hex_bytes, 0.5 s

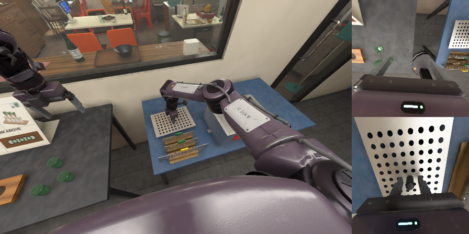R -24 674 485, 0 100 0, 33 0 -94, 40. L -430 357 288, 0 100 0, 97 0 24, 110. Base. Camera 718, 0 80 60, 100 0 0

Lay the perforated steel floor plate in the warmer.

800800800800800800FF5800800800800800800000800800800
